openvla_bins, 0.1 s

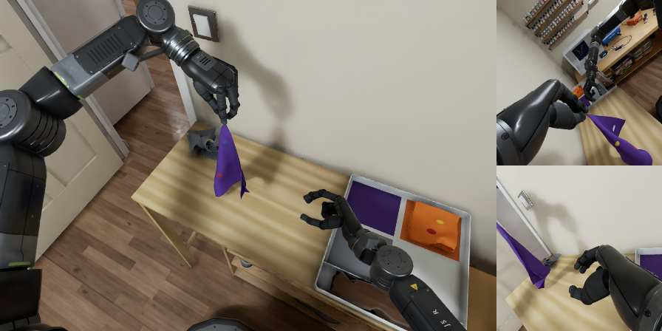R 152 109 692, -82 -1 58, 31 -85 43, 33, tips 15 23 124, 24 71 125, 6 71 125, -10 40 66, -22 40 59. L -50 -107 591, 26 67 69, -79 -26 56, 0, tips 12 -40 125, 24 -48 125, 6 -48 125, -10 -43 56, -22 -42 51. Base. Camera 1613, -5 -58 -81

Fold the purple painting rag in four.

128 128 128 128 128 128 88 128 128 128 128 128 128 128 128 128 128 128 128 128 128 128 128 128 128 128 128 128 0 128 128 128 128 128 128 128 128 128 128 128 128 128 128 128 128 128 128
